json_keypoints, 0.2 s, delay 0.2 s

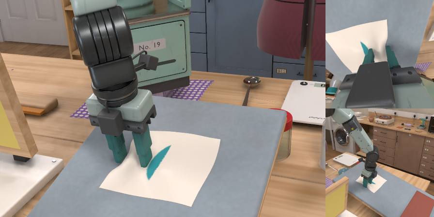R 140 417 93, -13 -11 -98, 70 -71 -1, 38. Camera 317 1065 508, -31 -84 -45, -92 37 -7
{"arm": {"points": [156.6, 430.1, 210.8, 120.2, 437.1, 93.1, 160.7, 396.1, 92.3]}}

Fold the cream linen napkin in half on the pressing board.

{"arm": {"points": [151.3, 435.3, 207.9, 119.4, 437.2, 90.0, 151.8, 404.7, 89.6]}}
